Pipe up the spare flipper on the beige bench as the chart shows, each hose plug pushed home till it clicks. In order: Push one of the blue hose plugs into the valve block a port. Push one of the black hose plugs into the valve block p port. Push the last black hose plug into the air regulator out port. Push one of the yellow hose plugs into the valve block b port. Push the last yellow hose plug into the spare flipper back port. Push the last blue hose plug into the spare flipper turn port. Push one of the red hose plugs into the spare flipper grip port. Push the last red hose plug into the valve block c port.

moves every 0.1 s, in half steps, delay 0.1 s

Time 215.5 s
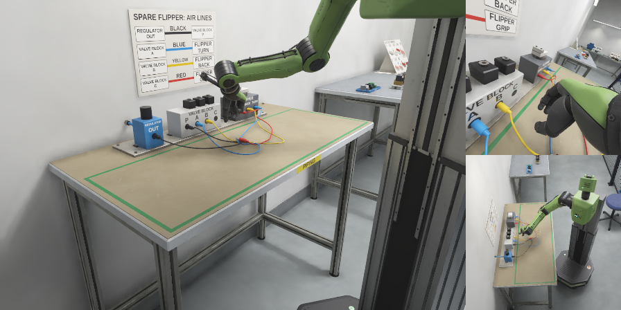C522 R495579546481596520550492586024t515528624i524566625m507566625r490540566e563522525

R502500502
hold
hold
hold
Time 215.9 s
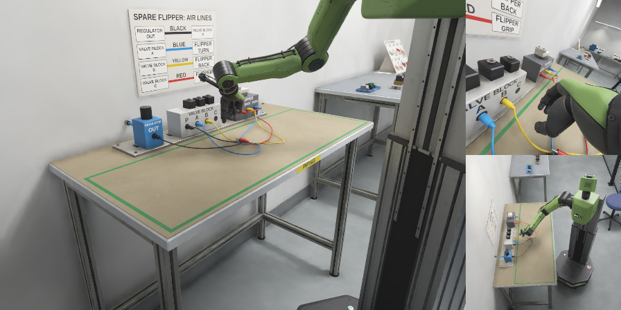C522 R495579545481596520549492587024t515528624i524566625m507566625r490540566e563522525

hold
hold
hold
R515500485498498498500
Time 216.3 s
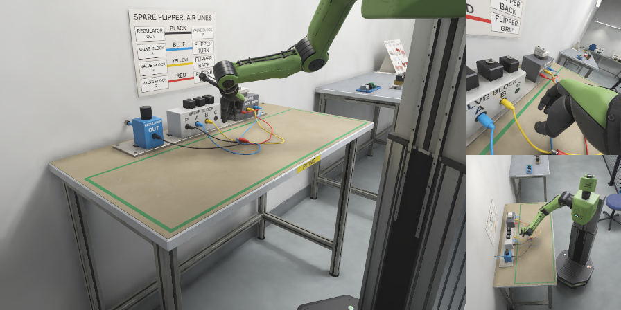C522 R495579545481596520549492587024t515528624i524566625m507566625r490540566e563522525

R533502468498496496500
R548506456496496494500
R558510449494496492500
R560516447492496492500
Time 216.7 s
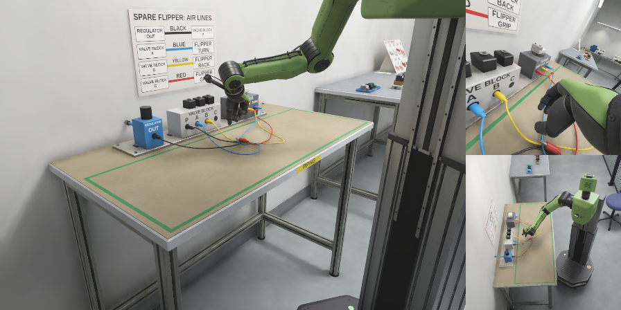C522 R500580540483597518548492588024t515528624i524566625m507566625r490540566e568523524

R554524452490498494500
R537528466492502494500
R519528481494506494500
R506518490
